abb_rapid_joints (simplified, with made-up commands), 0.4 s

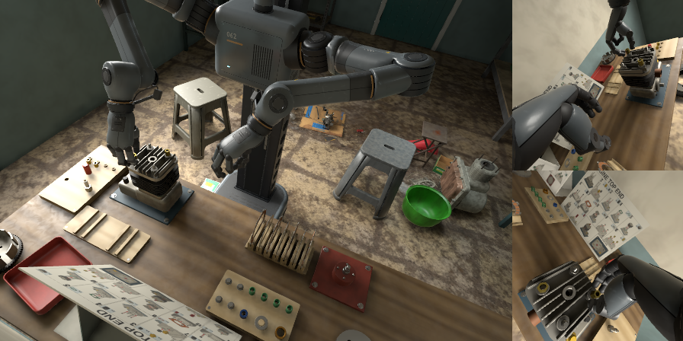R joints 117 66 -124 117 86 -38 52, 570 -138 201, -19 -9 -98, 91 36 -21, 21, tips 17 28 124, 25 66 124, 6 66 125, -13 40 66. L joints 76 90 -76 138 72 -47 40, 505 144 243, 0 0 -100, -83 56 0, 47, tips 17 -15 124, 26 -78 125, 6 -78 125, -13 -40 66. Torso joints 686. Base. Camera 1014 400 832, -65 -24 -72, -43 90 9
T_ROB_R: MoveAbsJ [117.0,65.9,-123.8,117.1,86.1,-38.3,51.9], v10, fine, tool0;
T_ROB_R: g_MoveTo 21.4;
T_ROB_R: Set_thumb [16.8,28.1,123.6];
T_ROB_R: Set_index [25.2,65.9,124.4];
T_ROB_R: Set_middle [5.6,66.0,125.0];
T_ROB_R: Set_ring [-13.1,40.0,66.1];
T_ROB_L: MoveAbsJ [75.6,90.5,-76.0,137.7,71.7,-46.8,40.3], v10, fine, tool0;
T_ROB_L: g_MoveTo 47.2;
T_ROB_L: Set_thumb [16.5,-14.7,123.6];
T_ROB_L: Set_index [26.4,-78.5,124.9];
T_ROB_L: Set_middle [5.6,-78.4,124.8];
T_ROB_L: Set_ring [-13.1,-40.1,66.2];
Set_torso [685.8];
Set_base [0.0,0.0,0.0];

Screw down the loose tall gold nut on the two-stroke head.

T_ROB_R: MoveAbsJ [105.7,67.7,-107.8,108.0,114.0,-43.4,-13.7], v200, fine, tool0;
T_ROB_R: Set_thumb [16.7,28.3,123.5];
T_ROB_R: Set_index [25.4,66.0,124.4];
T_ROB_R: Set_middle [5.6,66.8,124.9];
T_ROB_R: Set_ring [-13.1,39.9,66.7];
T_ROB_L: g_MoveTo 47.4;
T_ROB_L: Set_thumb [16.4,-14.9,123.6];
T_ROB_L: Set_index [26.3,-79.2,125.0];
T_ROB_L: Set_middle [5.6,-78.7,124.8];
T_ROB_L: Set_ring [-13.4,-40.0,65.5];
